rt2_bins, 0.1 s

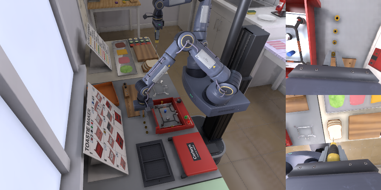R 320 -354 1110, 0 0 -100, 0 -100 0, 29. L 523 148 852, -1 1 -100, 100 0 -1, 13. Base. Camera 662 840 1691, -14 -71 -69, -98 20 -1

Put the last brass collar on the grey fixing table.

0 128 128 128 128 128 128 254 128 128 126 128 128 128 255 128 128 128
